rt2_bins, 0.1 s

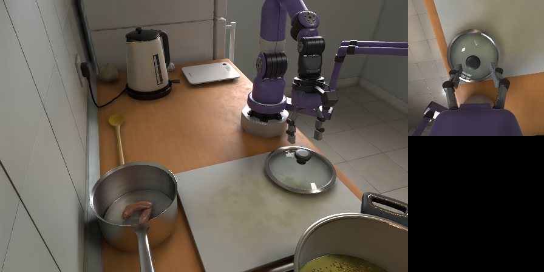R 188 152 123, 22 17 -96, 63 -77 1, 56. Camera 800 206 543, -71 -38 -59, -47 88 -1

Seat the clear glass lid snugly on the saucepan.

0 128 128 128 128 128 128 82
